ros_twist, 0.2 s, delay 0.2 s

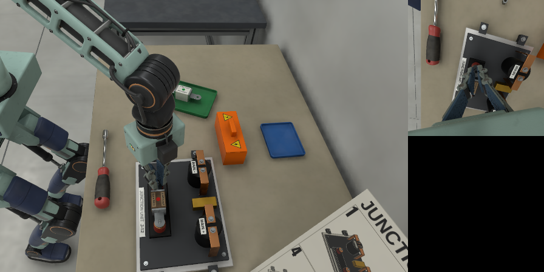R 506 -257 72, 0 0 -100, 78 62 0, 9. Camera 555 -620 674, 7 63 -77, 100 0 9

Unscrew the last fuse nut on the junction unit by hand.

twist: {linear: {x: 0.000, y: 0.000, z: 0.000}, angular: {x: 0.00, y: 0.00, z: 0.00}}
gripper: {position: 0.024}
